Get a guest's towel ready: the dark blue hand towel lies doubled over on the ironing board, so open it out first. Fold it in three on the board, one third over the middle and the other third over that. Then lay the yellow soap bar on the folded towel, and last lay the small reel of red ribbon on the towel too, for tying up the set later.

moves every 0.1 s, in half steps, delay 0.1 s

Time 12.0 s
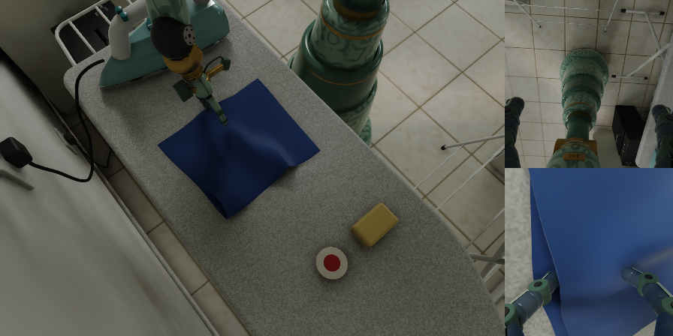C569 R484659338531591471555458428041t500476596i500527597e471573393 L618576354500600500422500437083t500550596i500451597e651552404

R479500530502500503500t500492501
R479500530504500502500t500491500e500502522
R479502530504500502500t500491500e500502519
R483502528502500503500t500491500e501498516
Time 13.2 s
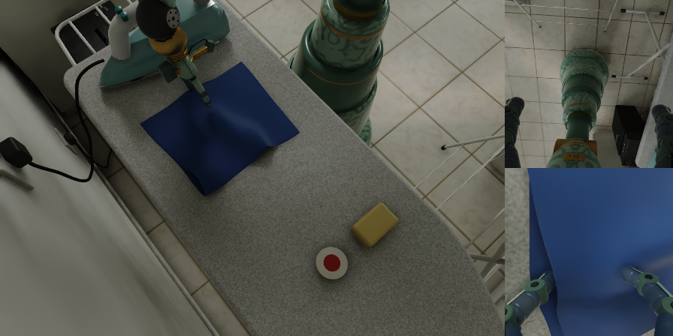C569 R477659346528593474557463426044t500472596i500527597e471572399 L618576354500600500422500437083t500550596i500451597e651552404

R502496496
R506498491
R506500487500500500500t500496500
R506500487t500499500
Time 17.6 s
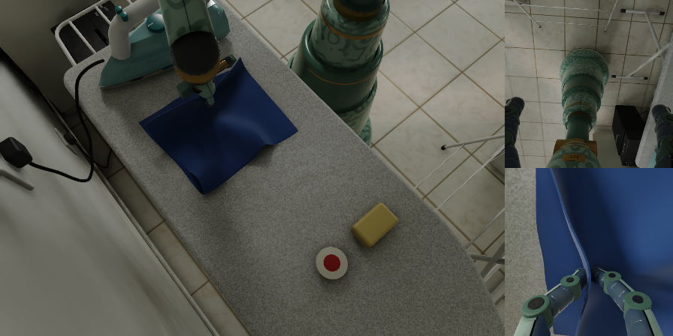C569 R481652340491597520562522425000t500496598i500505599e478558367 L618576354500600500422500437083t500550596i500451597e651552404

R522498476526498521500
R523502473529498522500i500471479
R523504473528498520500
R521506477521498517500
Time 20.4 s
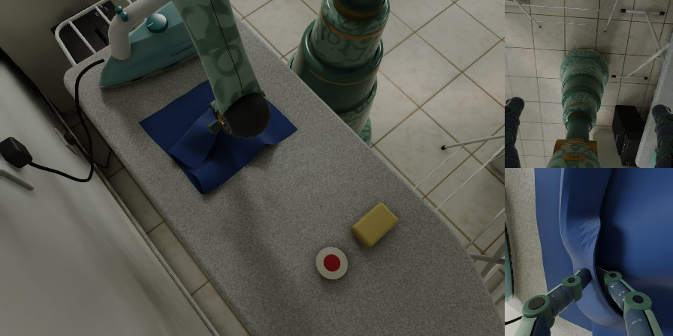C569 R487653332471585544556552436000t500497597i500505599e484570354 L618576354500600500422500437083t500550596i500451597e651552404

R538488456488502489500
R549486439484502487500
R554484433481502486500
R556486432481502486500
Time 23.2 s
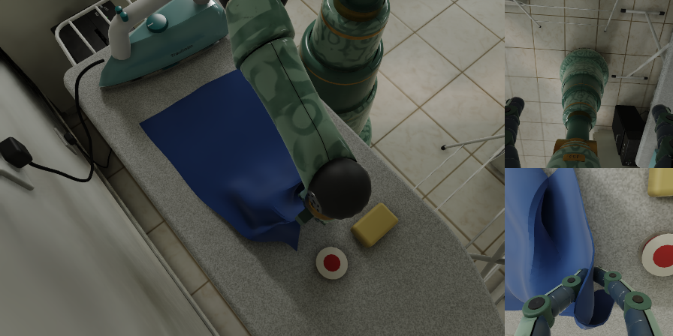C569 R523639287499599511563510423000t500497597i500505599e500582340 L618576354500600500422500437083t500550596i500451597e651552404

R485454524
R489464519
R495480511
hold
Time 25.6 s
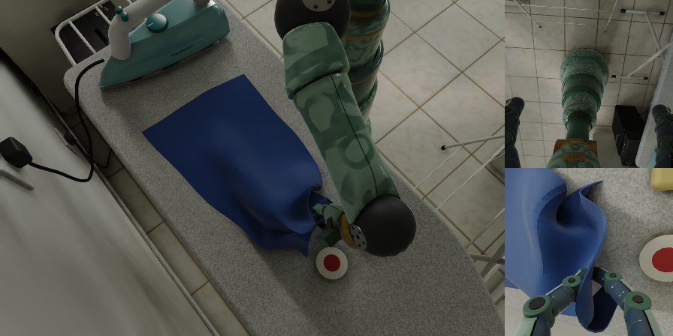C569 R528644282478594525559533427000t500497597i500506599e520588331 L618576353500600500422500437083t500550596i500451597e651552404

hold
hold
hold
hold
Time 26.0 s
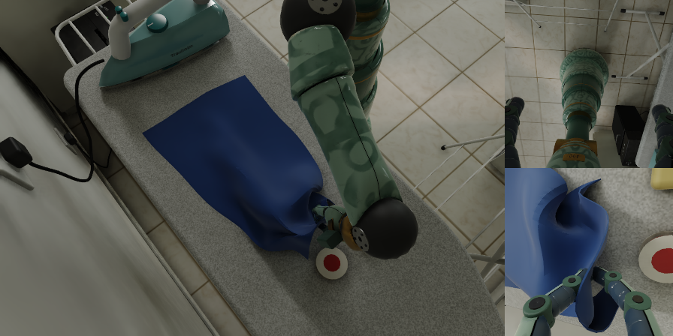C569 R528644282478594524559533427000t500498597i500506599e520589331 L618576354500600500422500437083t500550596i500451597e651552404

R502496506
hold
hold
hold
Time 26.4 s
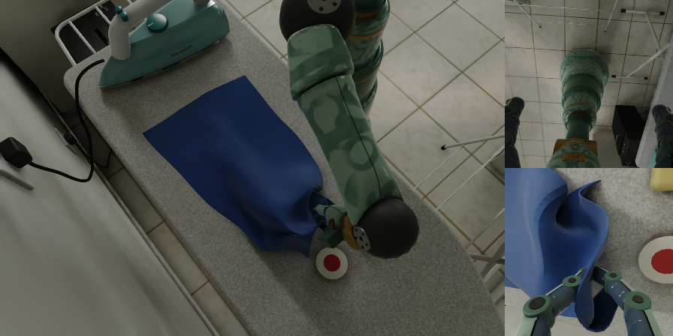C569 R528644282478594524559533427000t500498597i500506599e520588331 L618576354500600500422500437083t500550596i500451597e651552404

R498516511498500497500
R493534519496500493500
R489538527498502494500
R487532535501502494500
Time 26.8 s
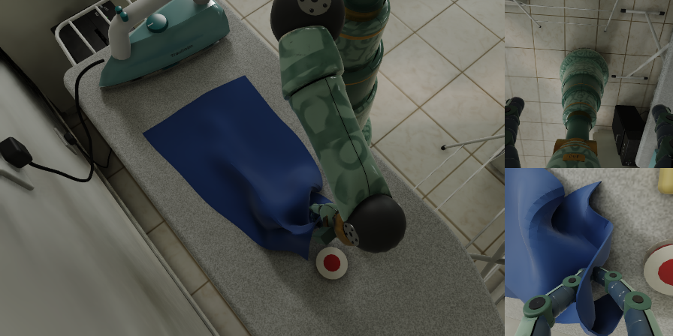C569 R526650285481595523560530426000t500498597i500506600e516590333 L618576354500600500422500437083t500550596i500451597e651552404

R487528539503500493500
R487524542503500493500
R487520539504500495500
R490518533
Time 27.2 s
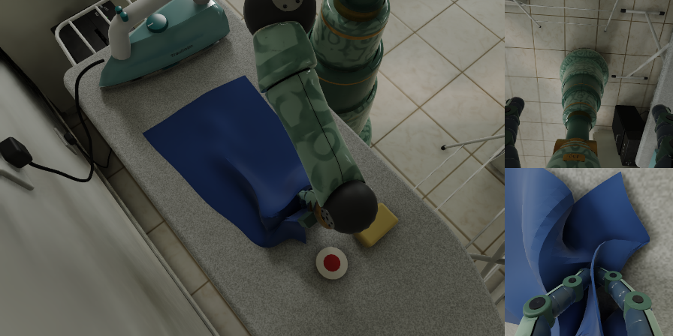C569 R523656293485595526561529426000t500498597i500506600e508591336 L618576354500600500422500437083t500550596i500451597e651552404

R494510520
hold
hold
hold
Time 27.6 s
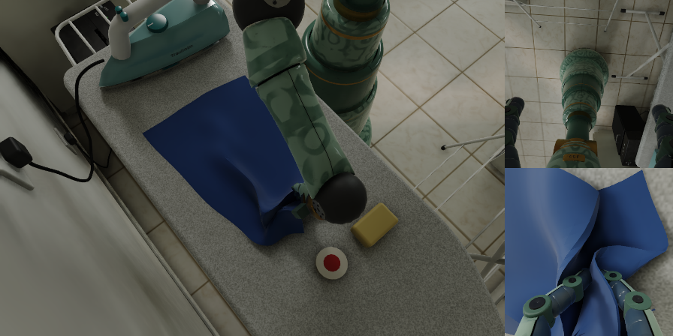C569 R523657295485595526561530427000t500498597i500506600e506591337 L618576354500600500422500437083t500550596i500451597e651552404

hold
hold
R501498502
hold
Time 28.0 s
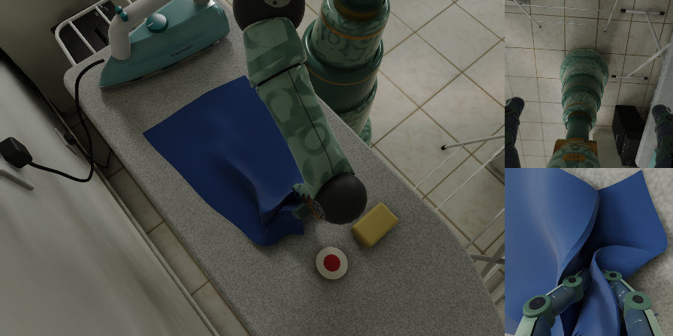C569 R523657295485595526561530427000t500498597i500506600e506591337 L618576354500600500422500437083t500550596i500451597e651552404

hold
hold
hold
Rt500515490i500473481
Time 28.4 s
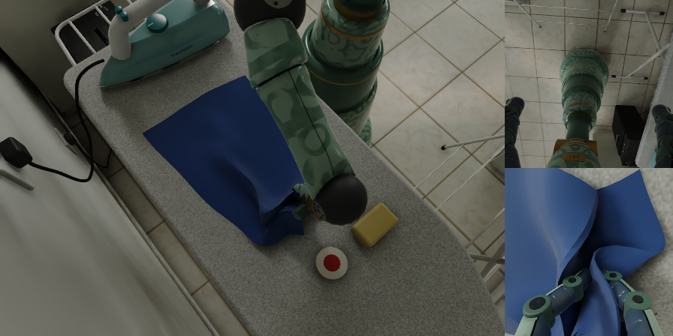C569 R523657294485595526561530427000t500498597i500506600e507591337 L618576354500600500422500437083t500550596i500451597e651552404

R501496502t500503496i500488491
R503494501t500487500i500507497
R504492499t500482500i500514497
R503488498t500481500i500516498
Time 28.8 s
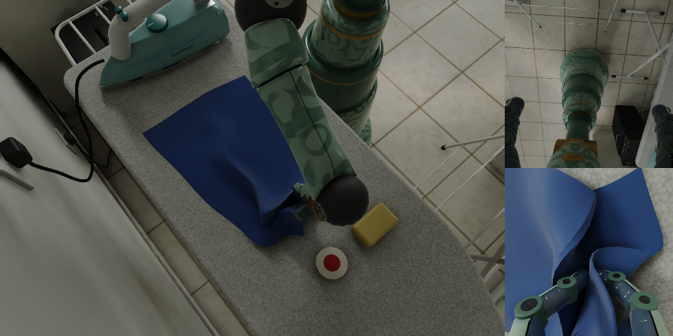C569 R523657294485595526561529427010t500488596i500509597e507591337 L618576353500600500422500437083t500550596i500451597e651552404

R505484497t500490500i500512500
R509480492t500497500i500505500
R512474490499500498500
R515464490495500496500t500501500
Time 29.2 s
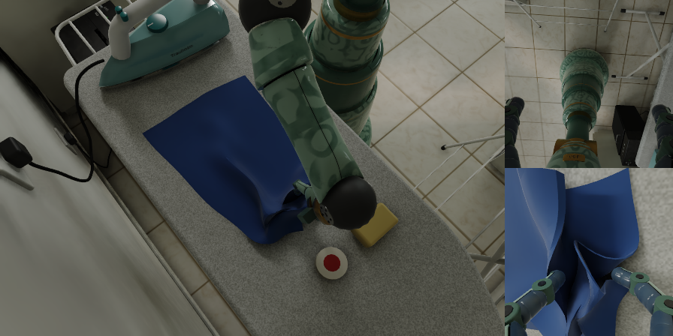C569 R525653292486596526561529426031t500479596i500521596e508590336 L618576353500600500422500437083t500550596i500451597e651552404

R519456492490498492500
R521464498490498492500e490504507
R512476504489500495500e490532514
R511480505491500497500e495548518
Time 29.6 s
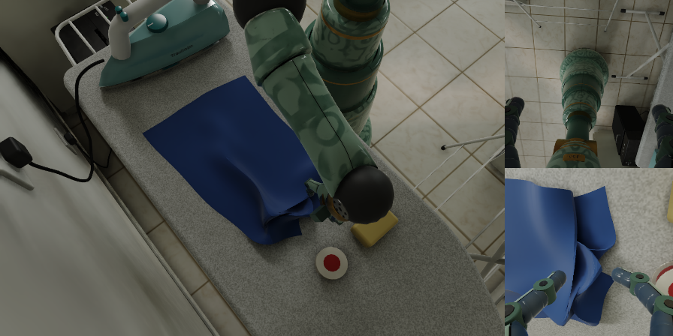C569 R529646290490598519563521425031t500479596i500521596e505591338 L618576354500600500422500437083t500550596i500451597e651551404

R508480504492500496500e502552518
R505480504492502496500e504542517
R505480504491502494500e503530512
R514474507485500491500e506544520
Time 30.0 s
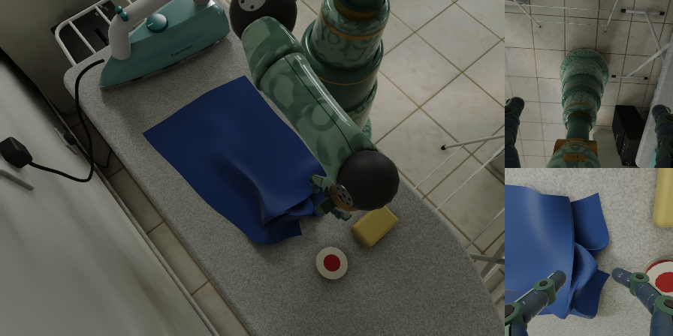C569 R530642290494599513563514424031t500479596i500521596e505599342 L618576353500600500422500437083t500550596i500451597e651551404

R519468514477500487500e506562532
R518466520473502484500e506560534
R517466518474502486500e508548531
R512474511482502490500e509528518
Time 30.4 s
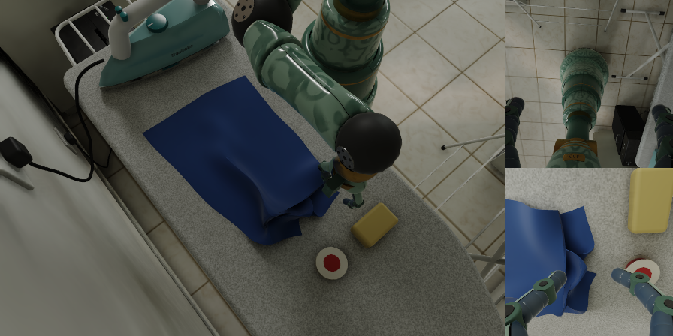C569 R534636293505600495563494423031t500479596i500521596e505612349 L618576354500600500422500437083t500550596i500451597e651552404

hold
R501496504499500498500
hold
R499498503t500502500i500498500
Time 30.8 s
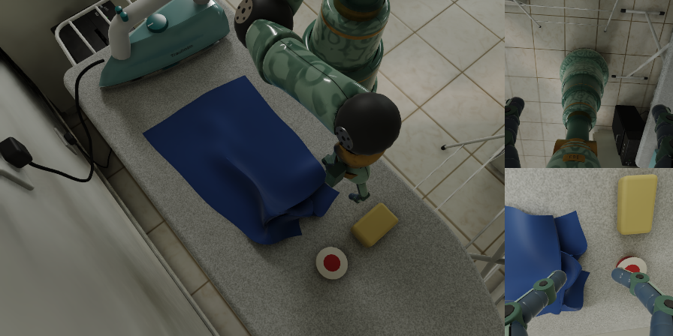C569 R535634293507599492563490423031t500479596i500521596e506613350 L618576353500600500422500437083t500550596i500451597e651552404

R492512491497500499500t500505500i500496500
R477530477493500500500i500496500
R468540469490500499500t500505500i500496500
R465544465489500498500t500505500i500496500
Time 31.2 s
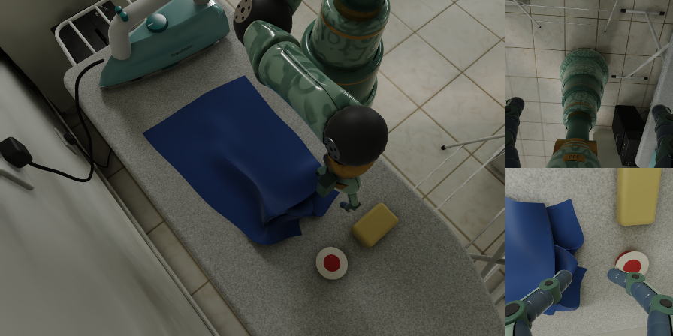C569 R531640288507599488563486423022t500484596i500517596e505613351 L618576354500600500422500437083t500550596i500451597e651552404

R465546465489500498500t500505500i500496500
R468548469490500499500t500505500i500496500
R471552481492500498500t500505500i500496500
R476554496493500497500t500505500i500496500
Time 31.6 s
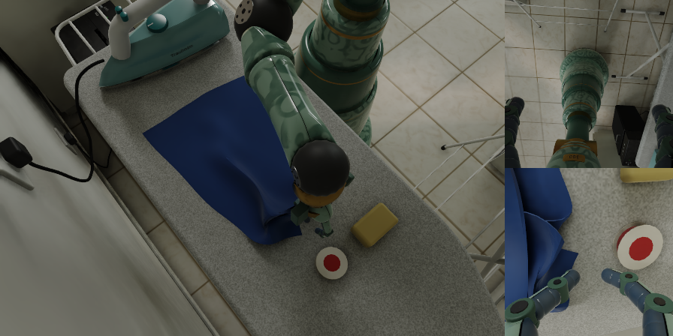C569 R524651281509598481563480425011t500490596i500512596e506614351 L618576353500600500422500437083t500550596i500451597e651552404

R483548507t500505500i500496500
R488536508t500505500i500496500
R496522508t500505500i500496500
Rt500505500i500496500
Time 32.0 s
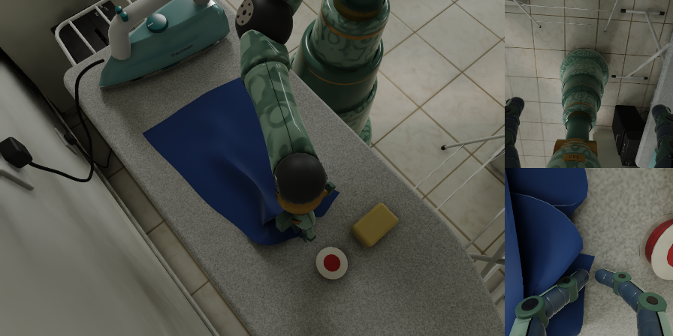C569 R521660282510597480562478425001t500496596i500508597e506616353 L618576354500600500422500437083t500550596i500451597e651552404

Rt500505500i500496500
Rt500505500i500495500
R499498503499500498500i500494500
R496498505494500494500i500493499
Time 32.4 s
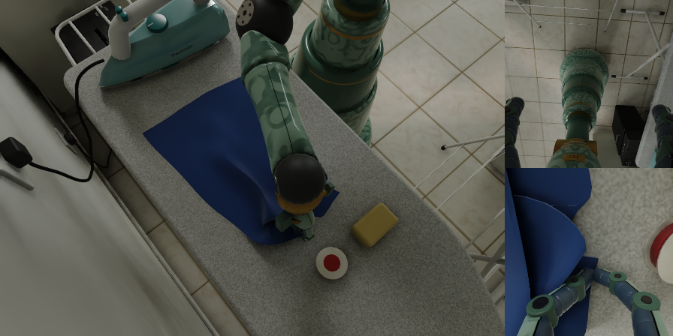C569 R521660282510597480562478425000t500499598i500507598e506616353 L618576354500600500422500437083t500550596i500451597e651552404

R492498510489498490500i500492499
R494502509489498490500i500490498
R496506505491500494500t500508496i500488494
R501504497493502497500t500515491i500478486
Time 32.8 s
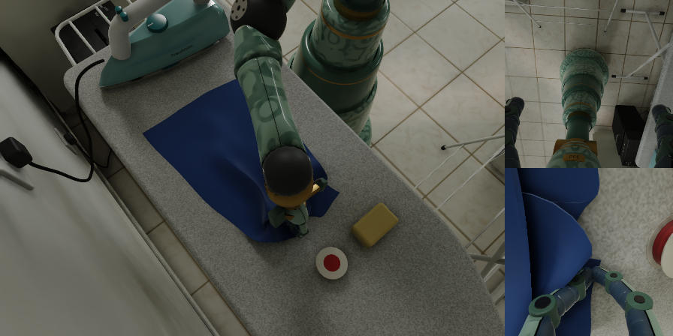C569 R520661282516595473561469427000t500499598i500506599e504618357 L618576354500600500422500437083t500550596i500451597e651551404

R501502487494504502500t500520486i500470477
R502502477492508503500t500522484i500467474
R501500473491510504500
R499498472489510505500t500520485
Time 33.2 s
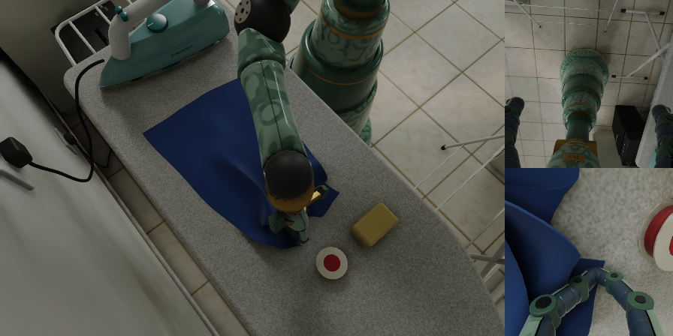C569 R520662278513593467558466426000t500503596i500506599e506618355 L618576353500600500422500437083t500550596i500451597e651552404

R496498472489510505500i500467473
R494498473487510506500t500518486
R492498474488510508500
R488498474489510509500
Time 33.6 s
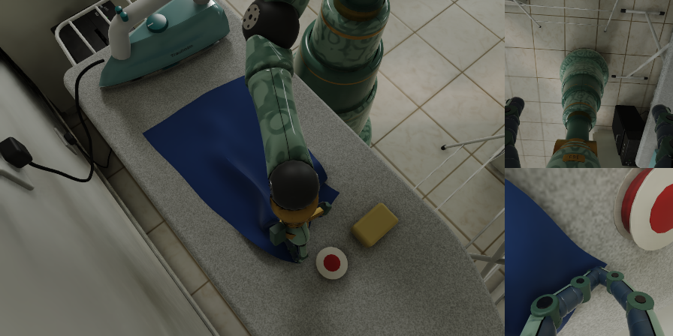C569 R519662271506591458554462425000t500503595i500507599e509617352 L618576354500600500422500437083t500550596i500451597e651552404

R486498475488510508500
R485498477488510508500
R483498478489510509500
R481498479491510508500
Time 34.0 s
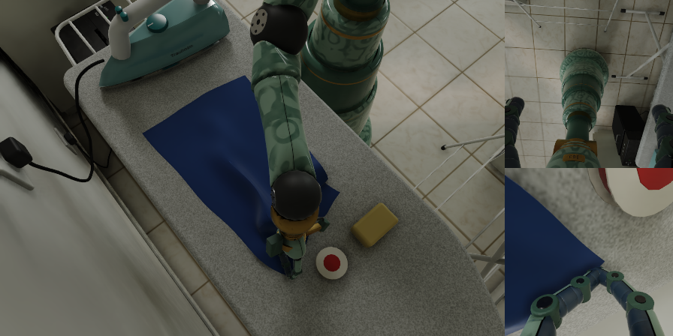C569 R515662265497587451551459424000t500503595i500507599e512616349 L618576354500600500422500437083t500550596i500451597e651551404

R481498482491508508500
R480496484494508509500
R481496489496506508500
R487498494496504505500
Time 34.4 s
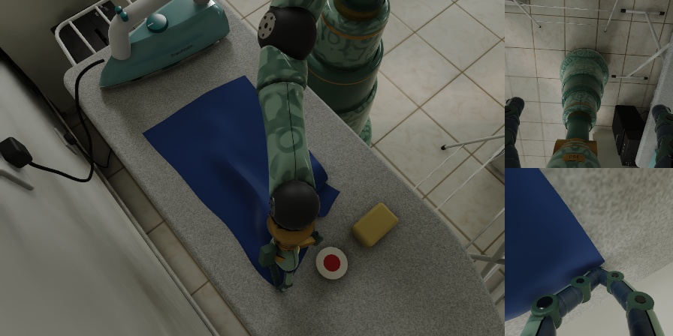C569 R511662260489584447549458423000t500503595i500507599e515614346 L618576353500600500422500437083t500550596i500451597e651551404

hold
hold
R501496504t500497501i500495498
Rt500494500i500496498
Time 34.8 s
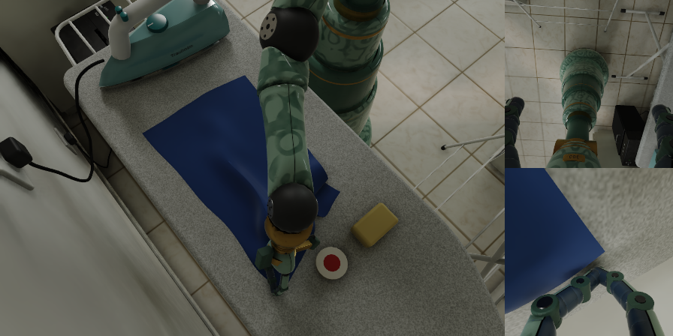C569 R510662260488584446548458423000t500503596i500507599e515614345 L618576354500600500422500437083t500550596i500451597e651551404

Rt500494500i500496498
Rt500497499i500495498
Rt500503498i500490495
R501492504
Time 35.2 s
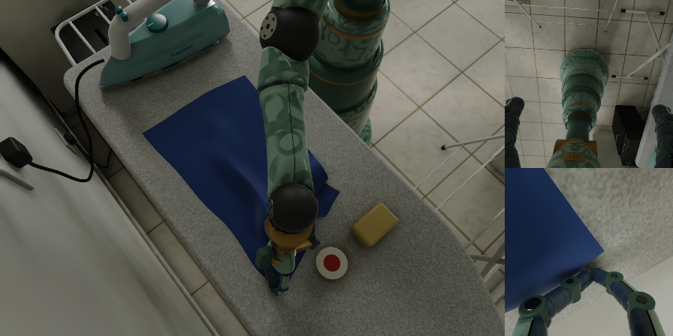C569 R510662260488584446548458423000t500498595i500505598e515614345 L618576354500600500422500437083t500550596i500451597e651551404

R504466509i500491496
R508440519500498500500
R515438531509480503500
R522448541520460506500
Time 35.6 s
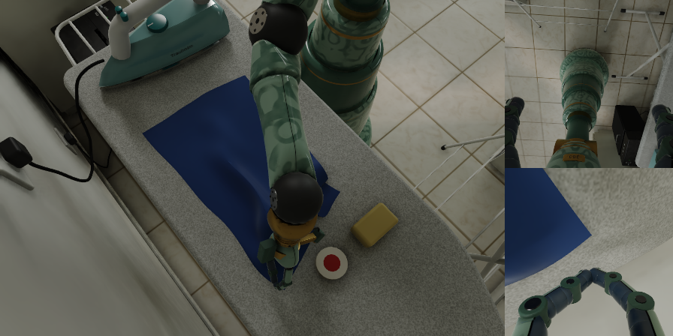C569 R512652263490585448553460425000t500498595i500505598e509614349 L618576354500600500422500437083t500550596i500451597e651551404

R526462543530446509500t500503498
R526472543534440511500i500492496
R527478542534438511500
R529480543533436510500e500482486
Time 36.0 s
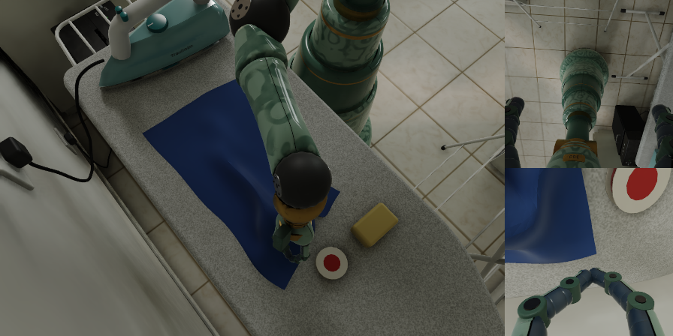C569 R517646272501595468584482449000t500498595i500504598e504608348 L618576353500600500422500437083t500550596i500451597e651552404

R529484543533436510500t500503499i500493497
R529488543531434511500
R530494542525432510500
R532500541517430508500t500503498
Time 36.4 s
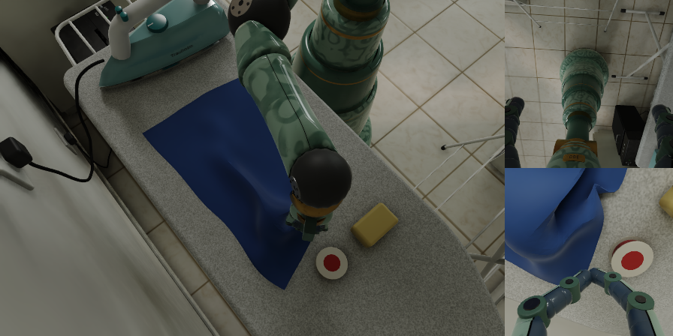C569 R524644281504600492600496494000t500497595i500504598e504605346 L618576353500600500422500437083t500550596i500451597e651552404

R531504540513428506500t500502498
R531508540513428506500
R532510539513430506500
R532510539513430506500i500494497
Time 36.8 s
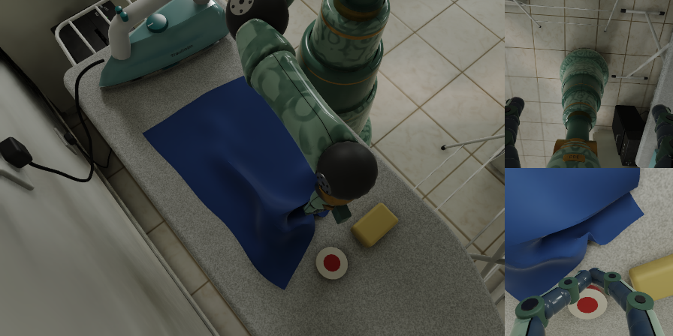C569 R531646290500600503589499546000t500497595i500504598e503605346 L618576354500600500422500437083t500550596i500451597e651551404

R530516538512430507500
R526524536511436505500e512514500
R517538530507460503500
R508550523
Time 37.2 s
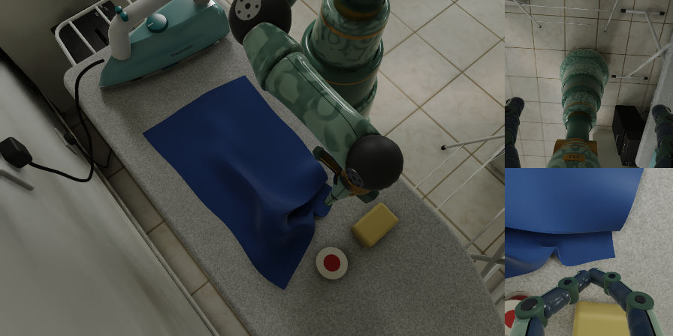C569 R536652297493599509561497580000t500497594i500504597e504607346 L618576354500600500422500437083t500550596i500451597e651552404

R501546516
R497534509
R497518507500500500500
hold
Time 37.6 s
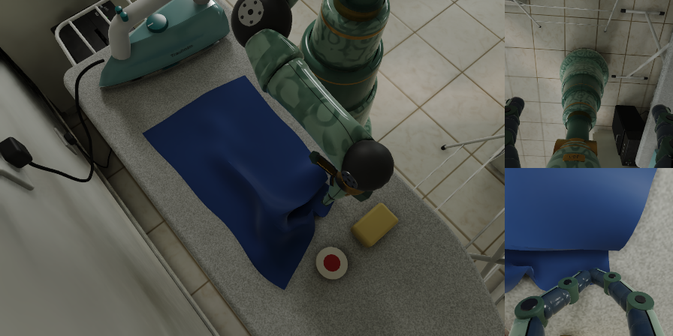C569 R536660299493599510560496580000t500497594i500504597e505609348 L618576354500600500422500437083t500550596i500451597e651552404

Rt500502499
Ri500495497
R499498503
R499502503
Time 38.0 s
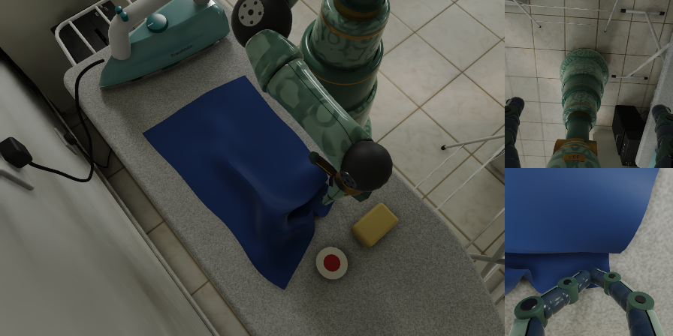C569 R535660299493599510560496580000t500496595i500504597e505610348 L618576354500600500422500437083t500550596i500451597e651552404

R499506503
R499506503498500501500
R501504502
R507502500499504503500t500510497i500489495
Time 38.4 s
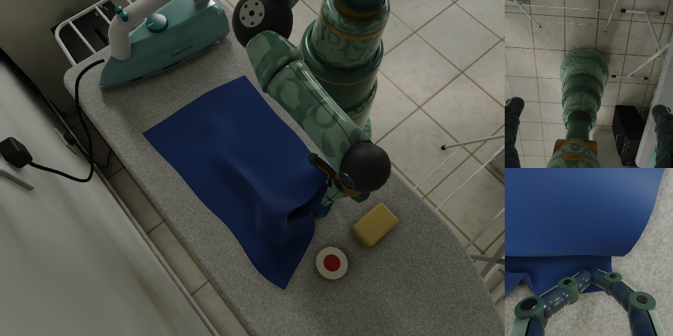C569 R535661299492599509560497580000t500497594i500504597e505610348 L618576354500600500422500437083t500550596i500451597e651552404

R514500496499508503500t500517492i500479487
R522500493500510500500t500522487i500472479
R528500491500512500500i500472478
R529502493498514501500t500520487i500471477
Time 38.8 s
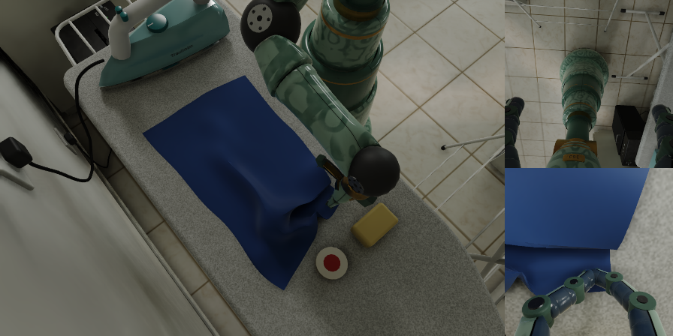C569 R539661297492599510566498575000t500502594i500505597e510611346 L618576354500600500422500437083t500550596i500451597e651552404

R530502495498514501500i500469476
R531502496498514501500
R531502496498512501500
R531502499498512501500t500517488
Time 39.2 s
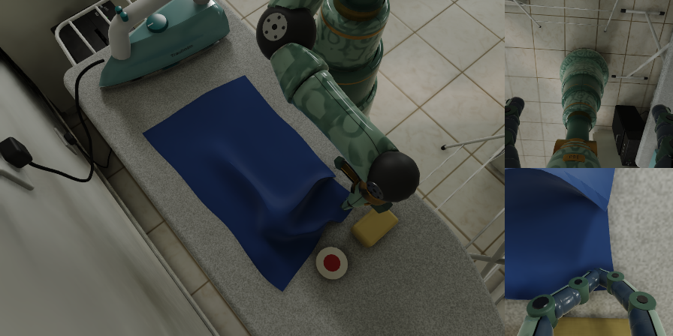C569 R545661295492599510573499569000t500503594i500506598e515613344 L618576354500600500422500437083t500550596i500451597e651552404

R527502501498510501500t500518488i500468475
R525502502500508500500
R522502505500508500500
R515504505
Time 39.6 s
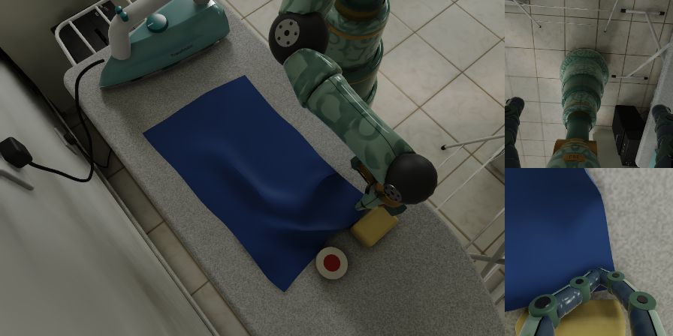C569 R550661295492599510577500563000t500504595i500506598e519614343 L618576354500600500422500437083t500550596i500451597e651552404

Ri500467475
hold
hold
hold
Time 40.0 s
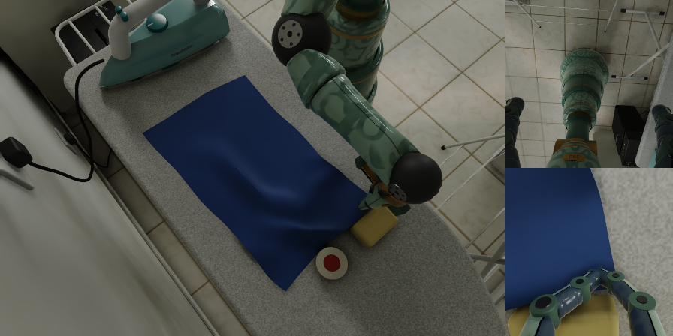C569 R551661295492599510578500563000t500504595i500506598e519614343 L618576354500600500422500437083t500550596i500451597e651552404

hold
hold
hold
hold
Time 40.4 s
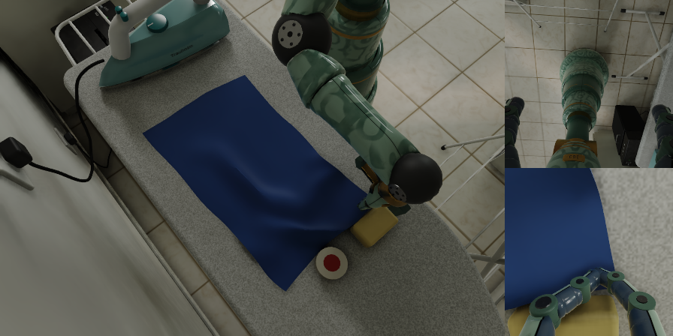C569 R551661295492599510578500563000t500504595i500506598e520614343 L618576354500600500422500437083t500550596i500451597e651552404

hold
hold
hold
hold
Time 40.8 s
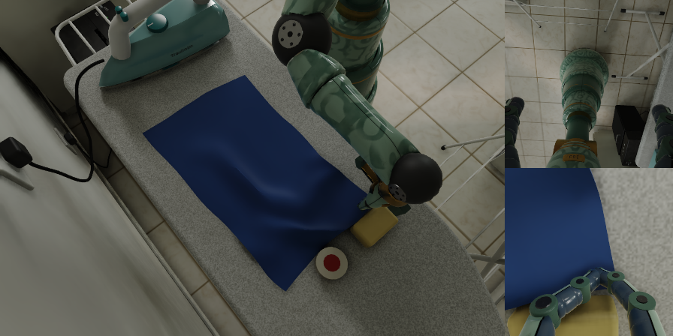C569 R551661295492599510578500563000t500504595i500506598e520614343 L618576354500600500422500437083t500550596i500451597e651552404

hold
hold
hold
hold
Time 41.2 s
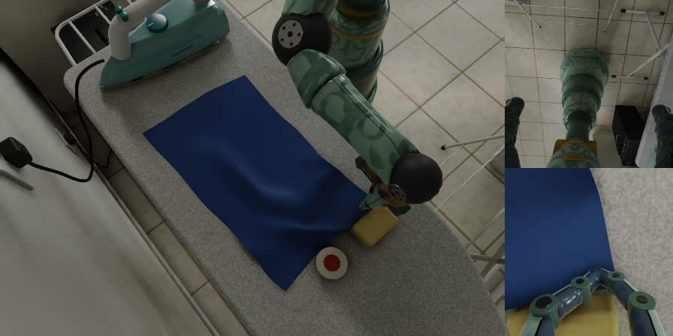C569 R551661295492599510578500563000t500504595i500506598e520614343 L618576354500600500422500437083t500550596i500451597e651552404

hold
hold
hold
hold
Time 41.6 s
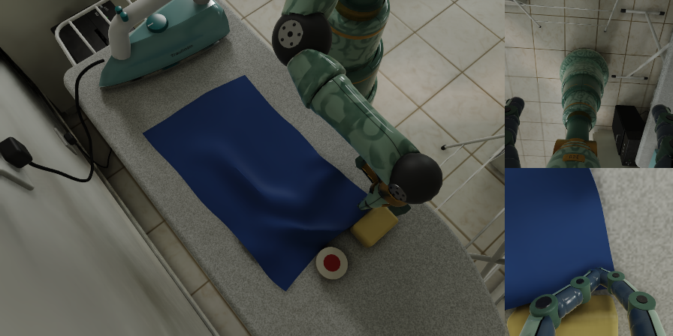C569 R551661295492599510578500563000t500504595i500506598e520614343 L618576354500600500422500437083t500550596i500451597e651552404

hold
hold
hold
hold
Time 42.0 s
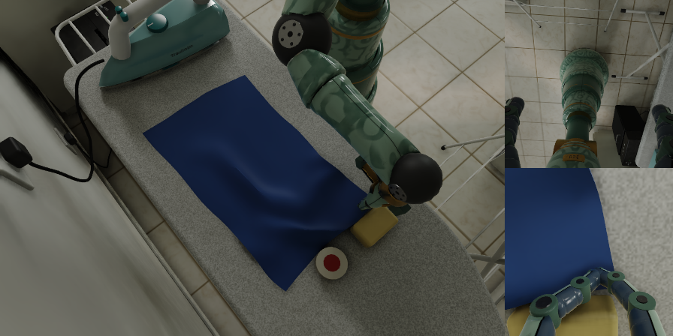C569 R551661295492599510578500563000t500504595i500506598e520614343 L618576354500600500422500437083t500550596i500451597e651552404

hold
hold
hold
hold
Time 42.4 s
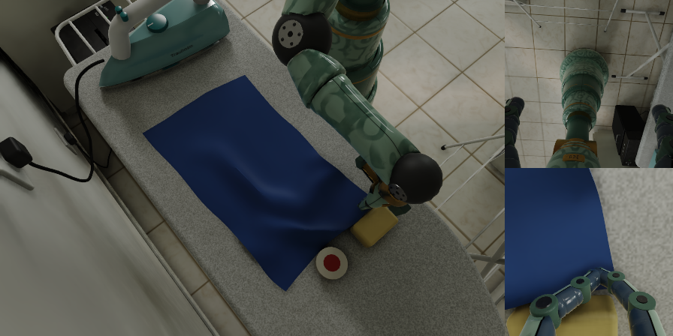C569 R551661295492599510578500563000t500504595i500506598e520614343 L618576354500600500422500437083t500550596i500451597e651552404

hold
hold
hold
hold
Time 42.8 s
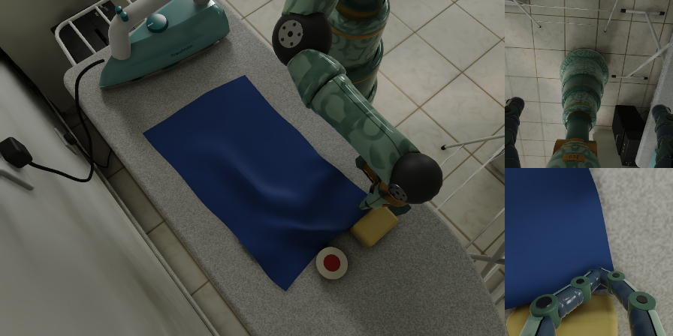C569 R551661295492599510578500563000t500504595i500506598e520614343 L618576354500600500422500437083t500550596i500451597e651552404

hold
hold
hold
hold
